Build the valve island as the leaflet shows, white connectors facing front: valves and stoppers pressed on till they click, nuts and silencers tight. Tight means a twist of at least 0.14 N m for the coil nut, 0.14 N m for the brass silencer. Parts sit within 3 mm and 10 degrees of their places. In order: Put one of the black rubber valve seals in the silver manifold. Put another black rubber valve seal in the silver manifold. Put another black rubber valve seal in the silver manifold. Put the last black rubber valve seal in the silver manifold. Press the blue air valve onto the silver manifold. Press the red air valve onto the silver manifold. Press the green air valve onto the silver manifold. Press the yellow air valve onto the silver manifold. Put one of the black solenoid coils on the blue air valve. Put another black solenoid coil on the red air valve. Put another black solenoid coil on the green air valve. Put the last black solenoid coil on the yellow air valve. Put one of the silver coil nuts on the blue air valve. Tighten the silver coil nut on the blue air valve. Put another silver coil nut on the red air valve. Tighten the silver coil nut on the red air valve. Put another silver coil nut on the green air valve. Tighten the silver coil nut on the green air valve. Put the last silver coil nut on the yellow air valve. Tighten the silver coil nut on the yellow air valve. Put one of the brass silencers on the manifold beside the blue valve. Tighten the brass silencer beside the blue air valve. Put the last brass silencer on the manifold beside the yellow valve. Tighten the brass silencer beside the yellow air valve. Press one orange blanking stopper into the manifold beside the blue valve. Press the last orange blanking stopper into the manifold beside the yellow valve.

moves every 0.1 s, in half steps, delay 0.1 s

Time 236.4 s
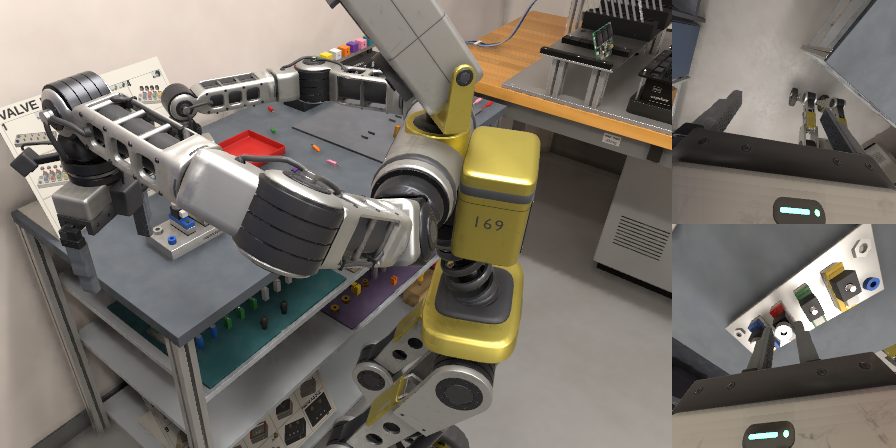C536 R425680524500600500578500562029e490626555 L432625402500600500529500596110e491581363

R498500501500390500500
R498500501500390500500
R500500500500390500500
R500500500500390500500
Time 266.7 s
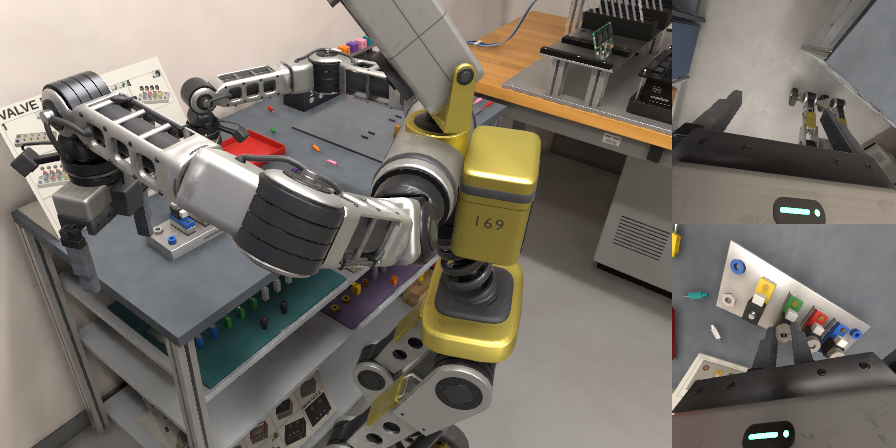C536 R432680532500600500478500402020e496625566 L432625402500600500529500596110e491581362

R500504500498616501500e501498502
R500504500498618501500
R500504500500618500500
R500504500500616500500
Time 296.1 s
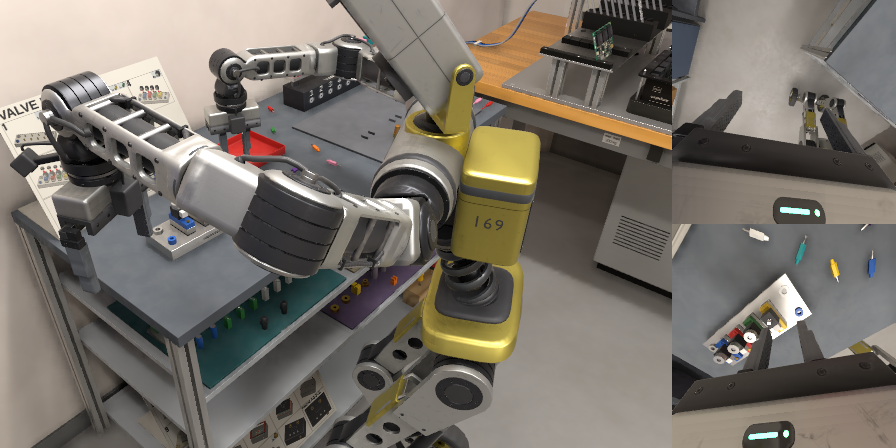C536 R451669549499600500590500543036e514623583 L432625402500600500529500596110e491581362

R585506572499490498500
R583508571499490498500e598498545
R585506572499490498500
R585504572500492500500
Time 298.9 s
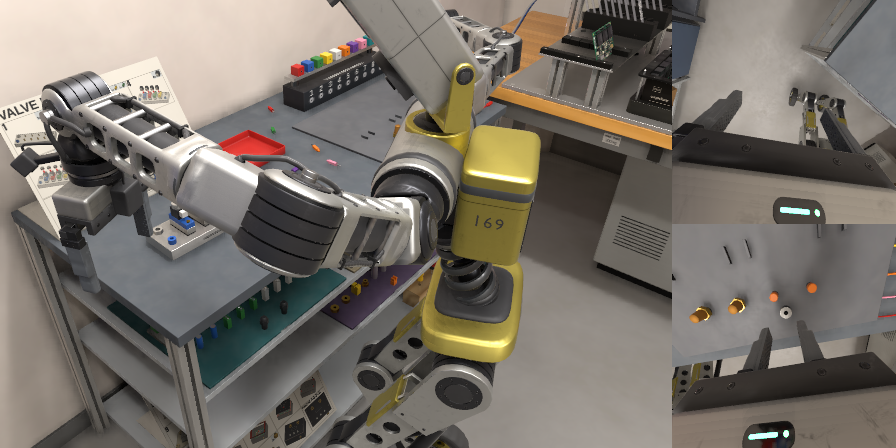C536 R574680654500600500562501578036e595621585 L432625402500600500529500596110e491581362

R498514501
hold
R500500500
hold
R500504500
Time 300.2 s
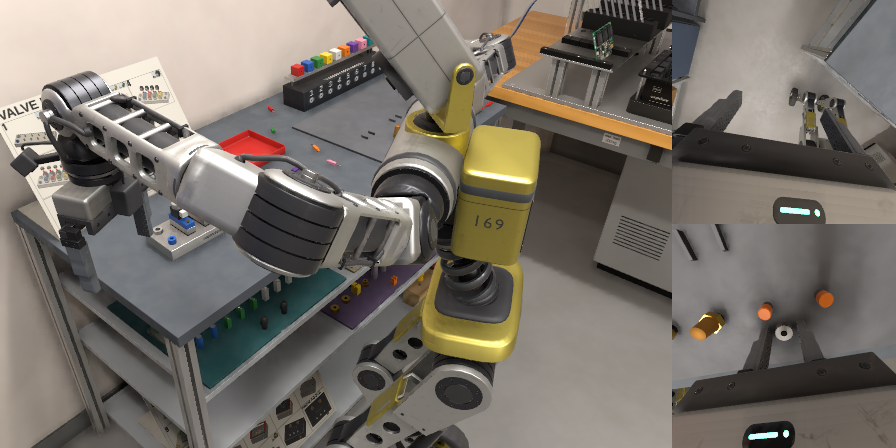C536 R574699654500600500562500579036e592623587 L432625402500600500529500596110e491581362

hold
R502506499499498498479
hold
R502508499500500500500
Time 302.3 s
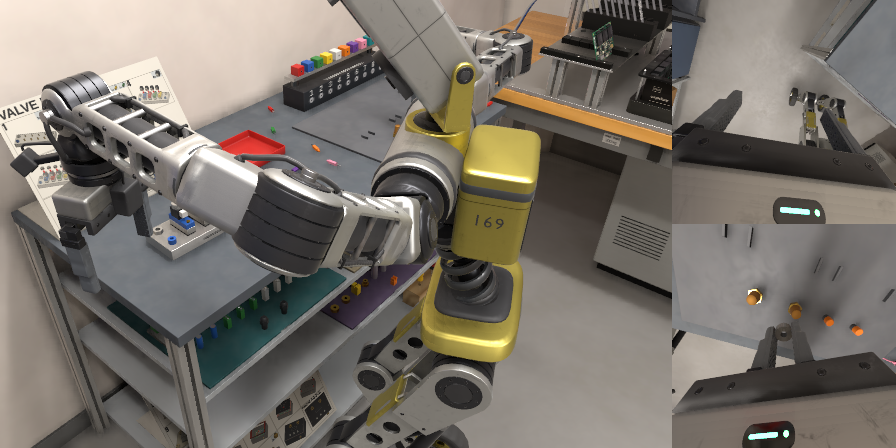C536 R554681637500600501504499600021e600620582 L432625402500600500529500596110e491581362

R414494431498428501500e487508510
R416494432500428500500
R418492431500428500500
R418492431498428501500
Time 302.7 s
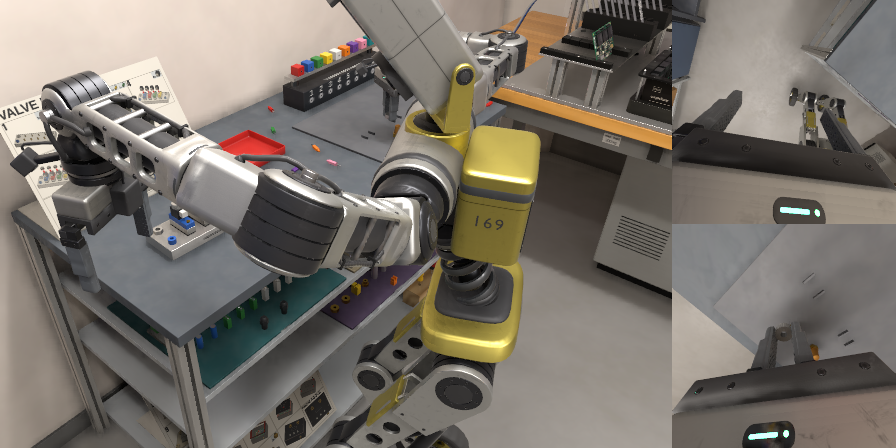C536 R533679619500600501445499583021e596621584 L432625402500600500529500596110e491581362

R418490431498428501500
R418490431500428500500
R418492431500430500500
R417494433499430498500
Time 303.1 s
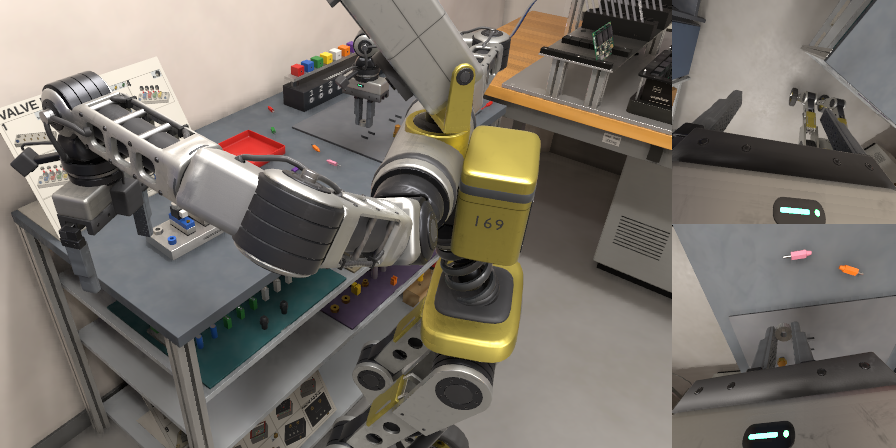C536 R515677604500600501409500542021e586621590 L432625402500600500529500596110e491581362

R417494433500428500500
R421492434498428501500
R423492433498430501500
R420492434500430500500
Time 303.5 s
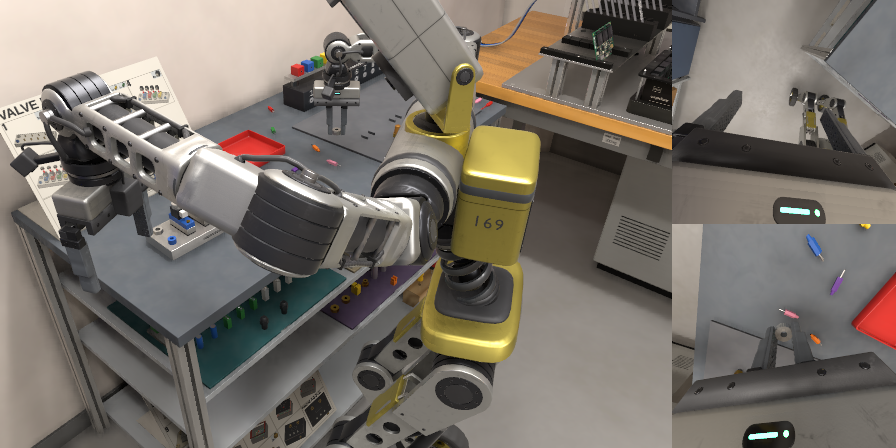C536 R497676588500600500401500488021e569623595 L432625402500600500529500596110e491581362

R417492433500430500500e405500512
R417492433500430500500e402494505
R417490433501428502500
R417490433498428501500
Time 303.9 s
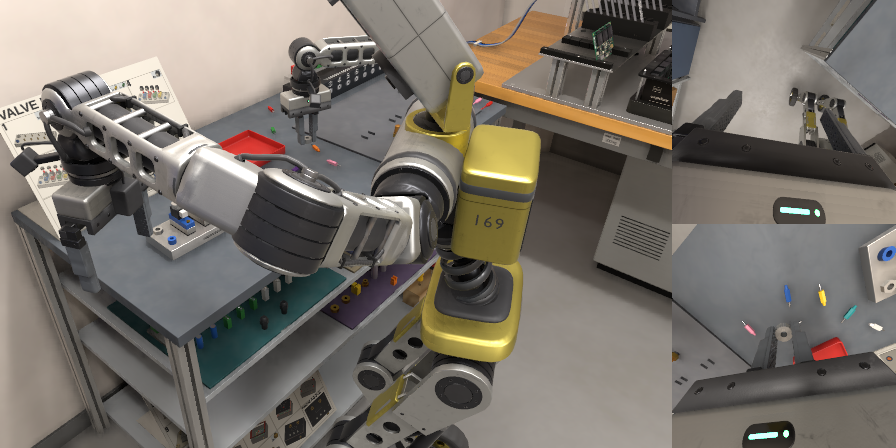C536 R479674573500600501422501437021e547623596 L432625402500600500529500596110e491581362

R415492434498430501500
R412494433500430500500
R414494431501428502500
R415494428501428502500
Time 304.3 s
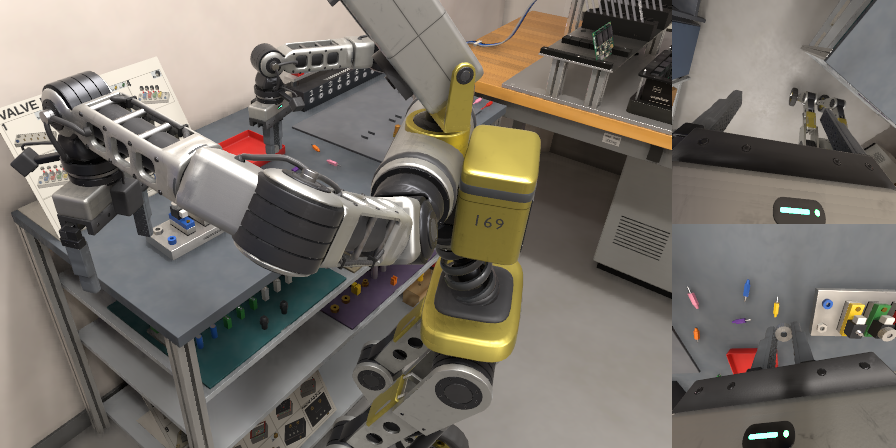C536 R462672560501600500460500408021e530623591 L432625402500600500529500596110e491581362

R418494431501428502500
R422494435500432500500e418490446
R434504448500444500500
R451516462499460503500
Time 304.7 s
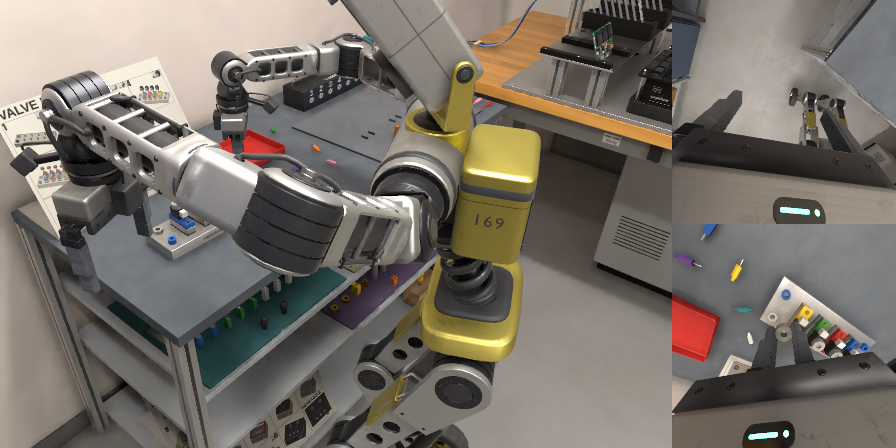C536 R445671544501600500512500401021e510622580 L432625402500600500529500596110e491580362

R475524482499478503500
R494522496
R500514500
hold
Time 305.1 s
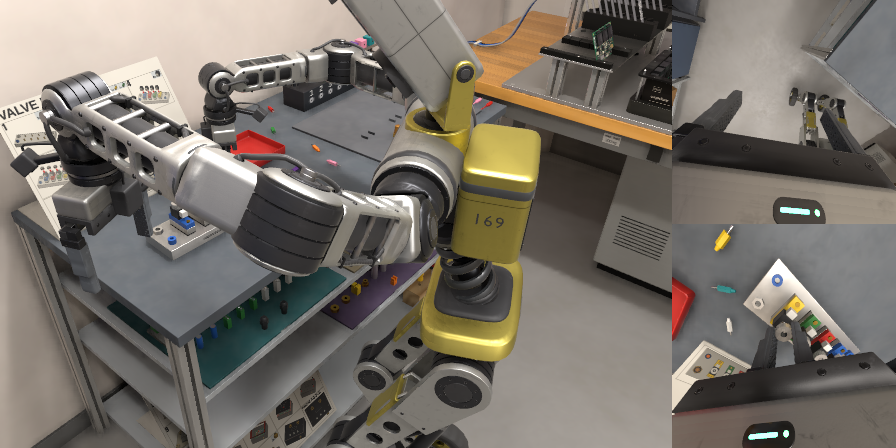C536 R440676541500600500526500403021e504623575 L432625402500600500529500596110e491580362

R500500500
hold
R500502500
R499510498
R497520499
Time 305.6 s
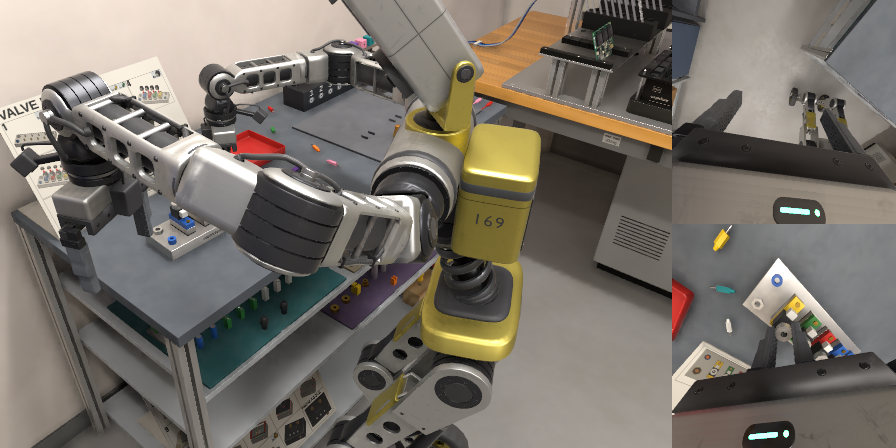C536 R440677541500600500526500403021e504624575 L432625402500600500529500596110e491580362

R498522501
R500516500500508500500
R500510500500550500500
R501512502499594498500
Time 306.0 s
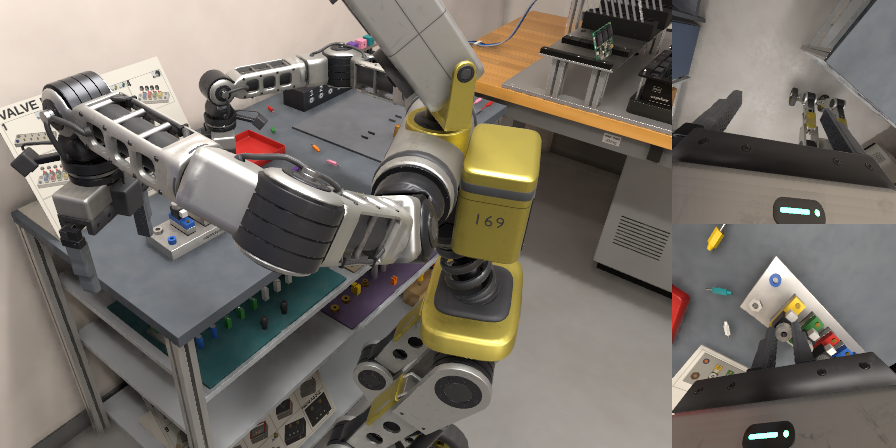C536 R440679541499600500510500400021e504625574 L432625402500600500529500596110e491580362

R503512501499612498500
R503512501499616498500
R503512501499616498500
R503510501499618498500
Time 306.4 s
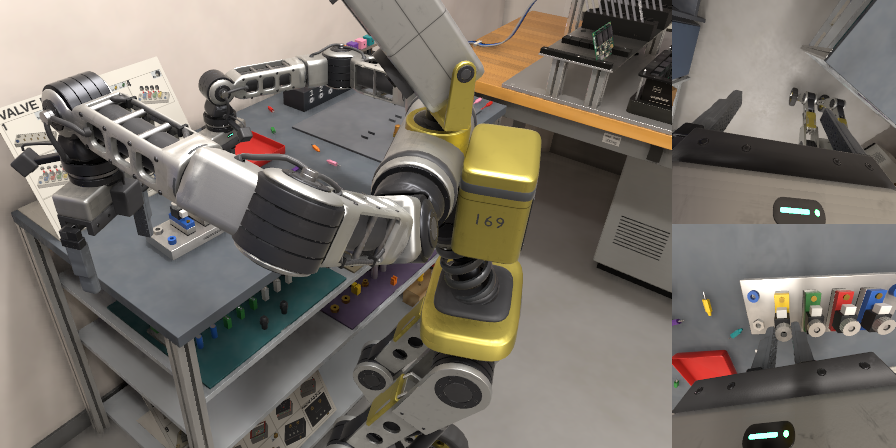C536 R439679541499600500439500421021e504626574 L432625402500600500529500596110e491580362

R503510501499618498500
R503512501499616498500e503502503
R504512500499616498500
R504510500499618498500
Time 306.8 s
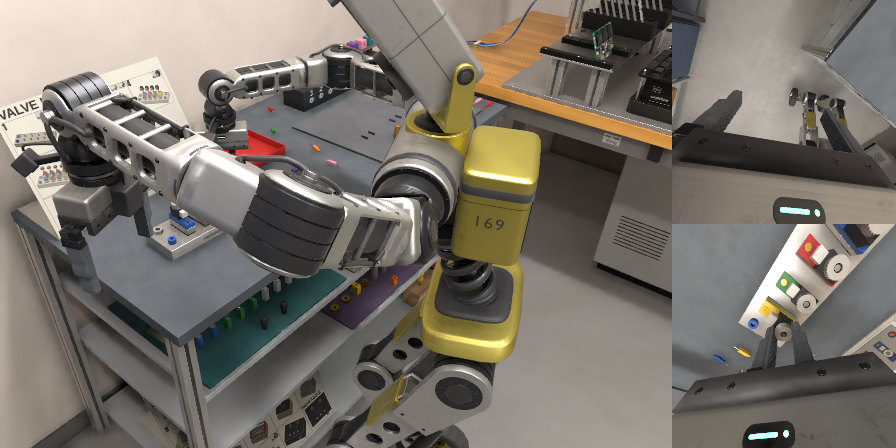C536 R439679541500600500400500507021e504626574 L432625401500600500529500596110e491581363

R504510500500618500500
R502502499500616500500
R502504499500616500500
R501504497500616500500
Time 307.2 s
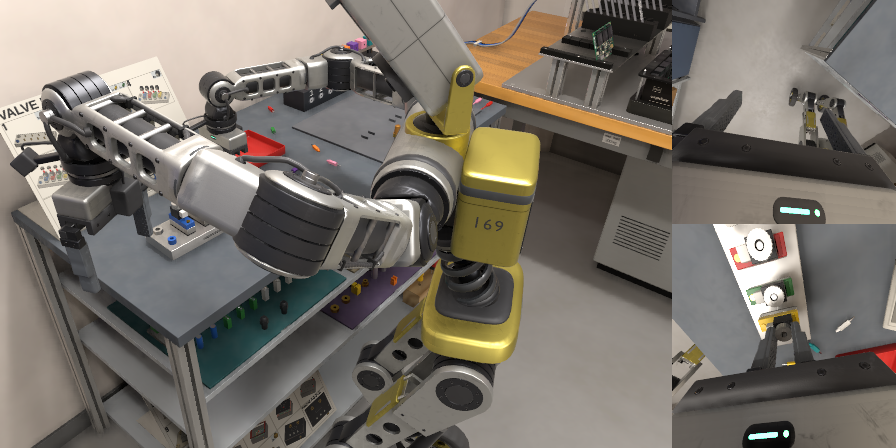C536 R440680542500600500434500575021e504627574 L432625402500600500529500596110e491581363

R501504497498616501500
R501504497500616500500
R501504497500616500500
R501504497500616500500
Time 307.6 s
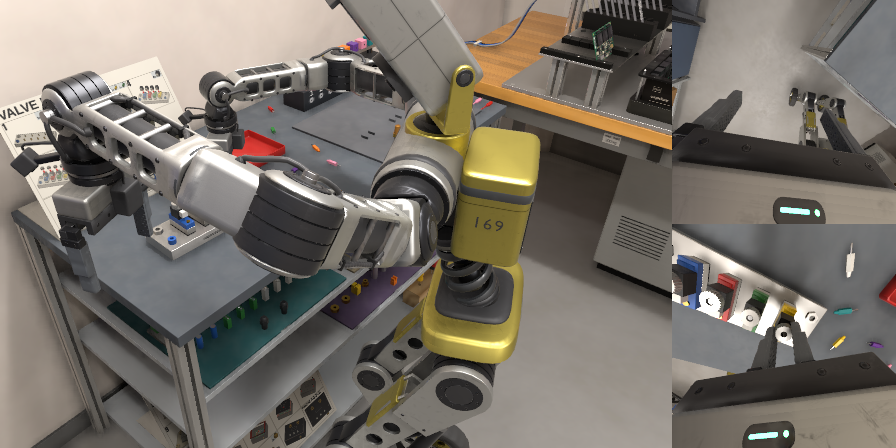C536 R440680541500600500517500599021e504628574 L432625402500600500529500596110e491581363

R502504499498616501500
R502504499498614501500
R502504499500614500500
R502504499499616498500
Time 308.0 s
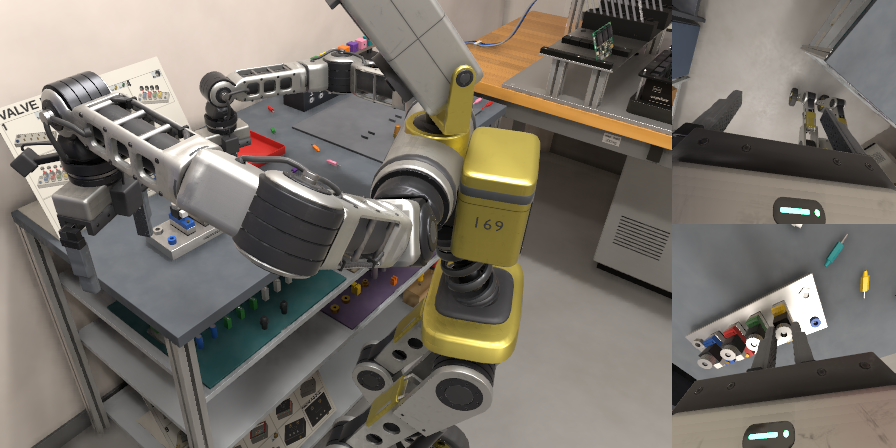C536 R440680541499600500592500540021e504629574 L432625402500600500529500596110e491581363

R502502499499616498500e503498501
R502502499500616500500
R502502499500616500500
R502502499499608498500
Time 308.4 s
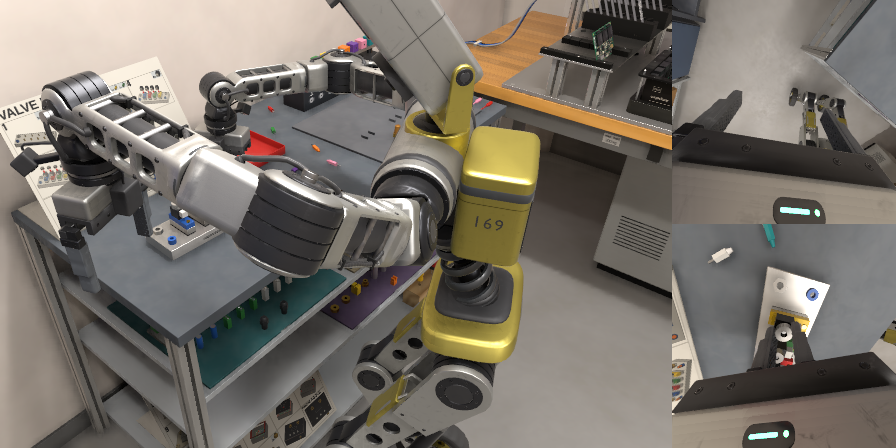C536 R440680541500600500589501454021e504629574 L432625402500600500529500596110e491581363

R502502499500566500500
R504502498500522500500
hold
hold
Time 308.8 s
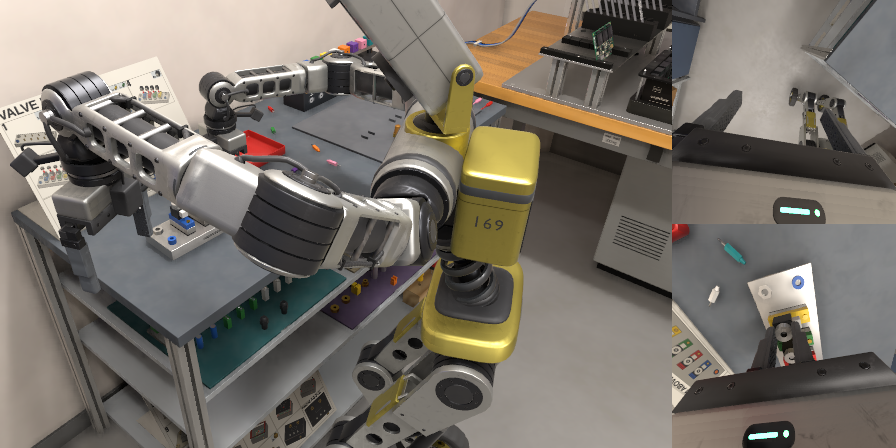C536 R440680541500600501572501430021e504630574 L432625402500600500529500596110e491581363

R504502498499500498514
R504502498499500498508
hold
hold
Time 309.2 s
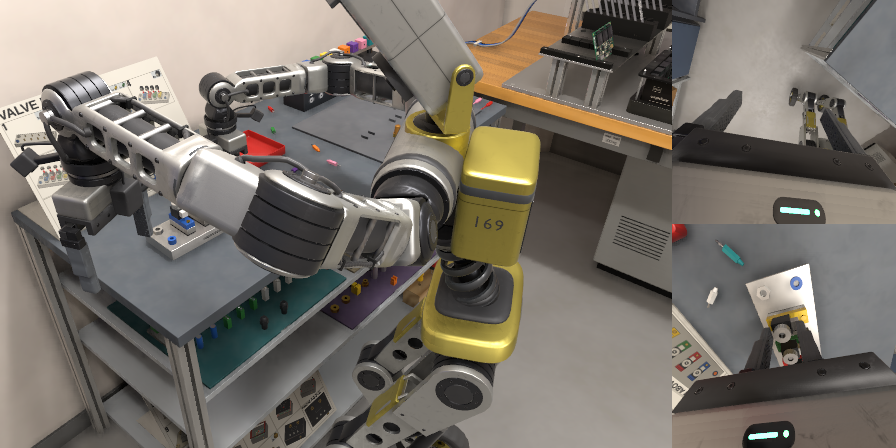C536 R440681541500600500571500430029e504630574 L432625402500600500529500596110e491581363

R498500501500492500500
R498498501500452500500
R500498500498410501500
R500500500498394501500
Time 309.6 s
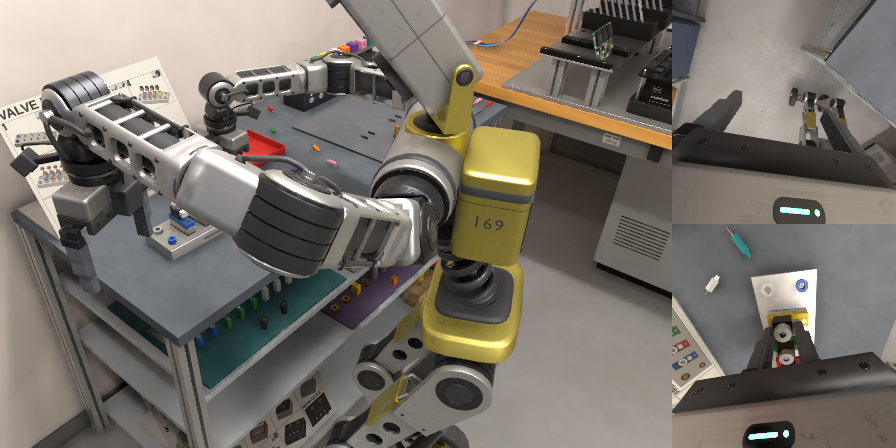C536 R440680541500600500587500450029e504630574 L432625402500600500529500596110e491581363

R500500500501390502500
R500500500501390502500
R500500500500390500500
R500498500500390500500
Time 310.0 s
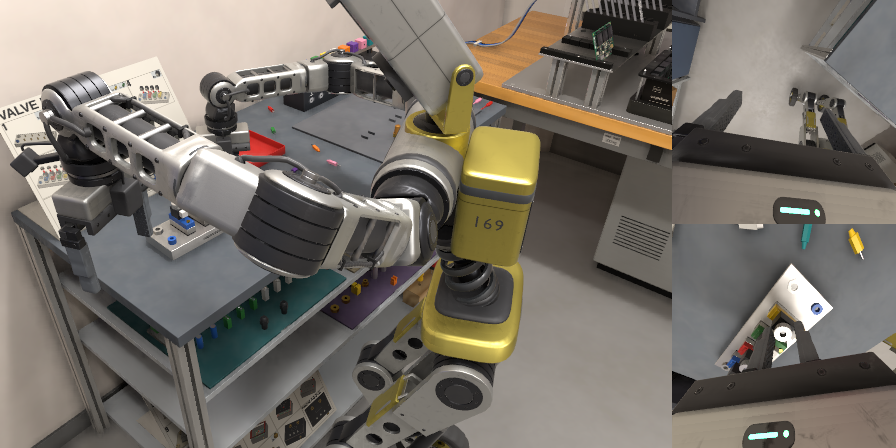C536 R440681541500600500595500531029e504629574 L432625402500600500529500596110e491581363

R498498501500388500500
R498500501500388500500
R500500500500390500500
R500498500500390500500
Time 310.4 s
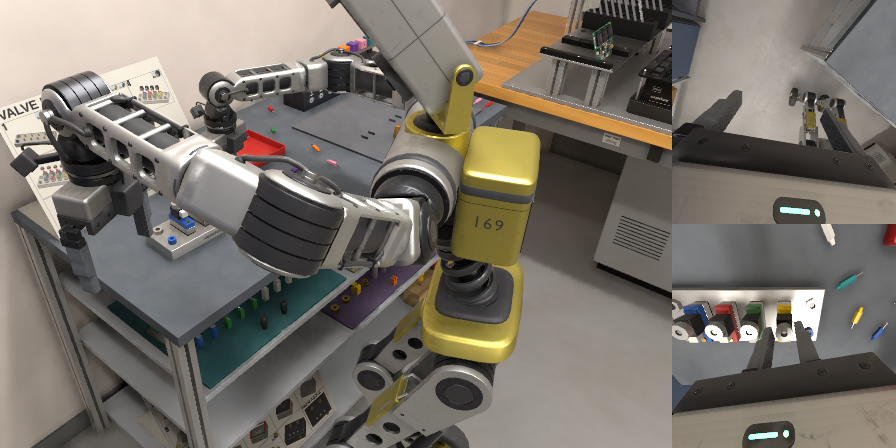C536 R440680541500600500530500596029e504628574 L432625402500600500529500596110e491581363

R500498500500390500500
R499500498500390500500
R499500498500390500500
R500500500500390500500
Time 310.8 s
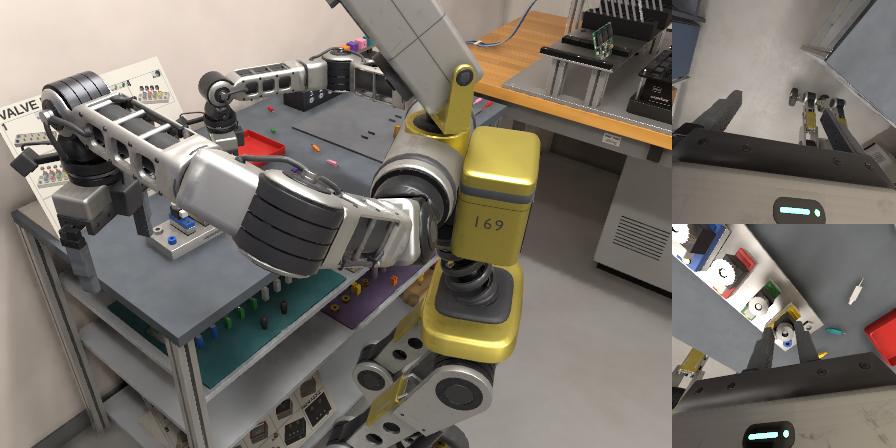C536 R440680541500600500458500591029e504628574 L432625402500600500529500596110e491581363

R500500500500390500500
R501500502500390500500
R501498502500388500500e501488502
R500498500500388500500
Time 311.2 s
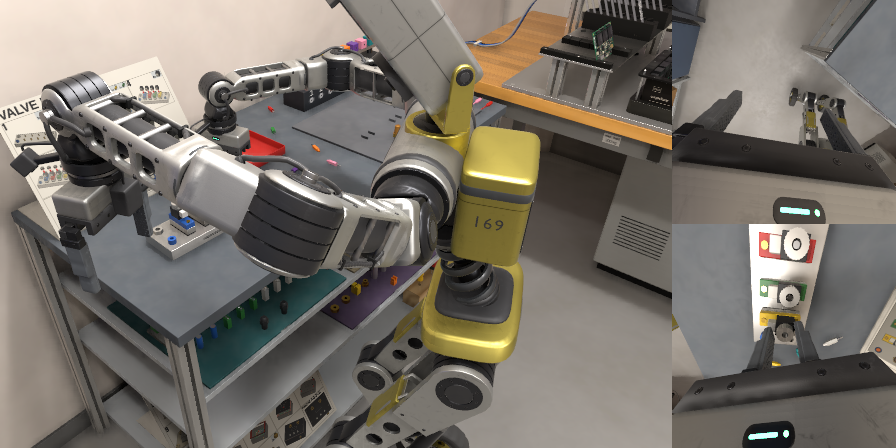C536 R440680541500600500404500528029e504627574 L432625402500600500529500596110e491581363

R500498500500390500500
R500502500500390500500
R500500500500390500500
R502500499499390498500
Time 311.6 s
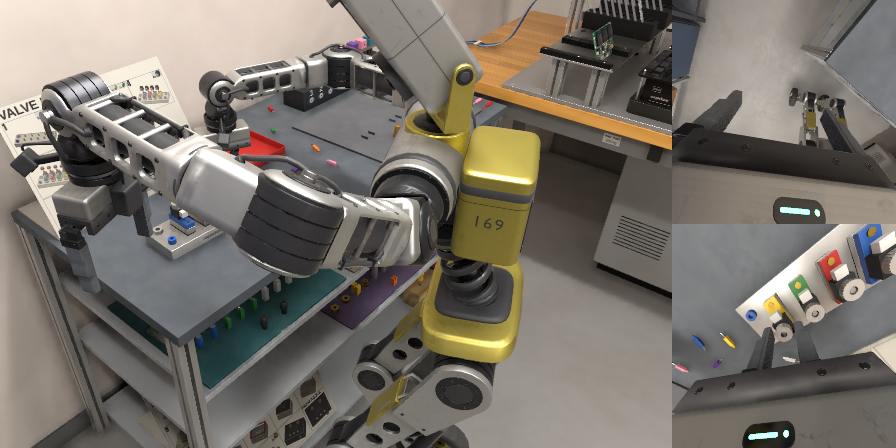C536 R440680541500600500415500447029e504626574 L432625402500600500529500596110e491581362

R502500499499390498500
R500500500500390500500
R500498500500396500500
R500498500500436500500
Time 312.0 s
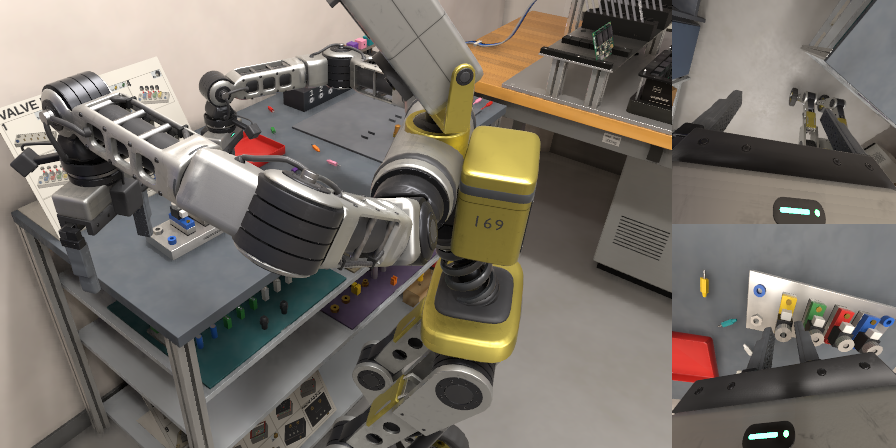C536 R440680541500600500483500402029e504626575 L432625402500600500529500596110e491581362

R500500500500478500485
hold
hold
hold
R499500498500508500492
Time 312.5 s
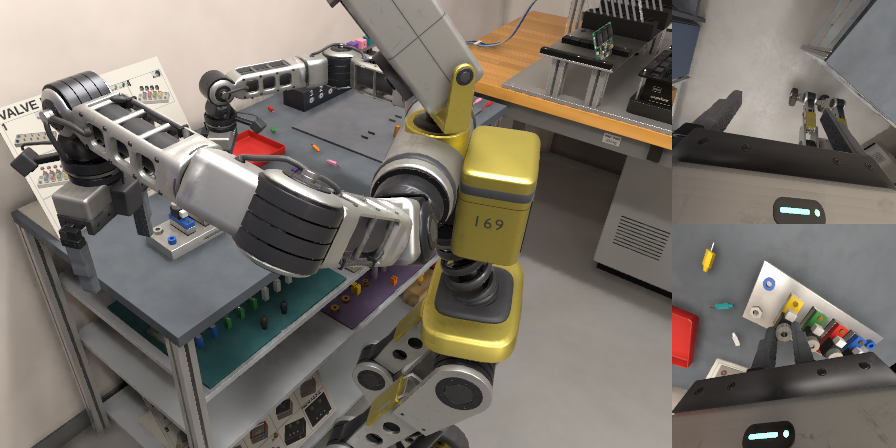C536 R440680541500600500502500400021e504626575 L432625402500600500529500596110e491581362

R499500498500546500500
R499500498500588500500
R499500498500608500500
R500500500500610500500
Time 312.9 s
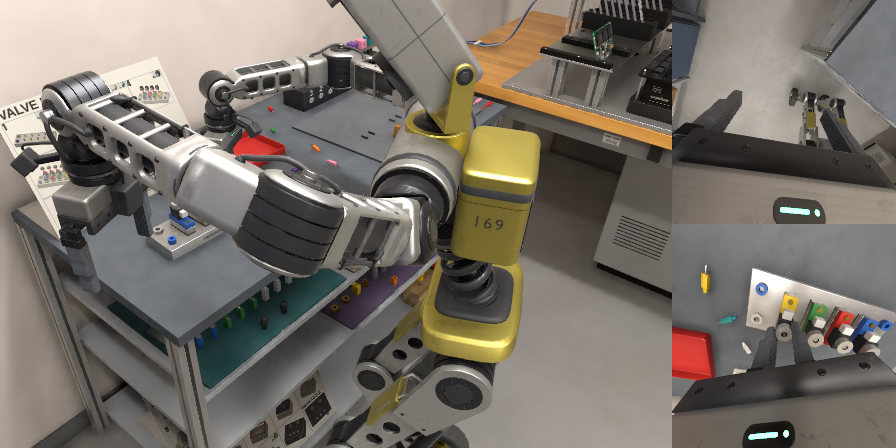C536 R440680541500600500467500405021e504626574 L432625402500600500529500596110e491581362

R500500500500610500500
R500500500500610500500
R501502502500610500500
R501502502500610500500
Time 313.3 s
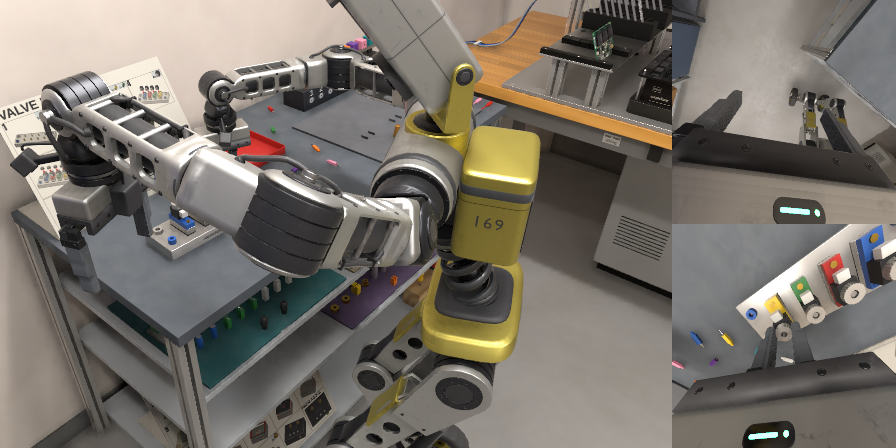C536 R440680541500600500408500461021e504627574 L432625402500600500529500596110e491581362

R501502502500612500500e503496503
R501502502500612500500
R503502501500610500500
R503502501500610500500
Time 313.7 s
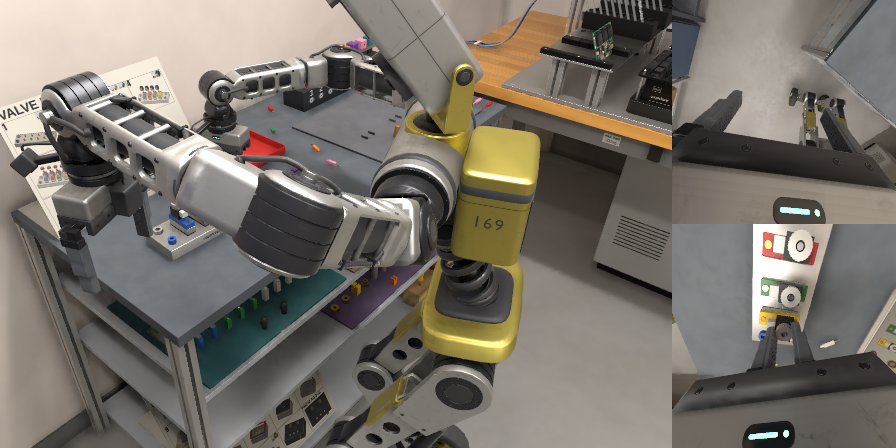C536 R439680541500600500415500553021e504627574 L432625402500600500529500596110e491581362

R503502501500610500500
R503502501501610497500
R503502501499610498500
R504502500500610500500
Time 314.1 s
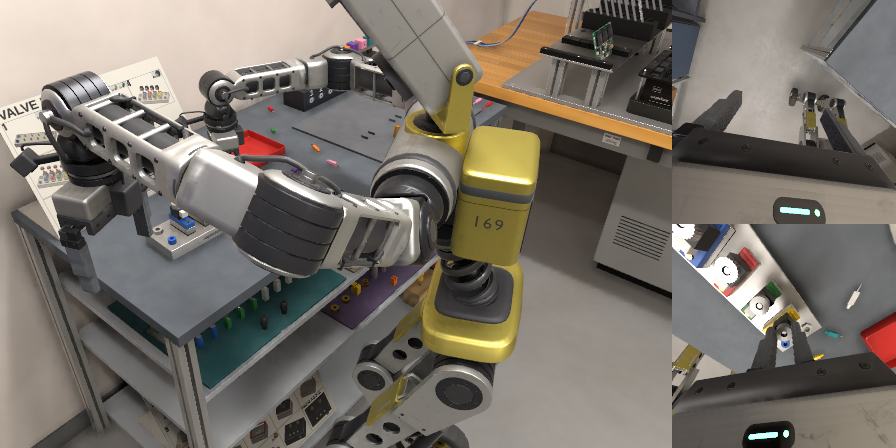C536 R439680541500600500483500598021e504627574 L432625402500600500529500596110e491581362

R504502498500610500500
R504502498499610498500
R504502498499610498500
R504502498499610498500
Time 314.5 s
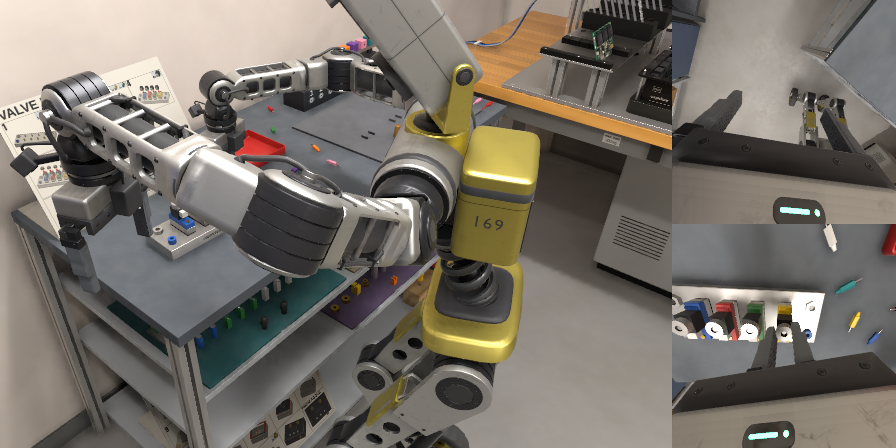C536 R440680542499600500553500585021e504628574 L432625402500600500529500596110e491581362

R503502497499610498500
R503502497499610498500
R503502497498610501500
R502502495498610501500
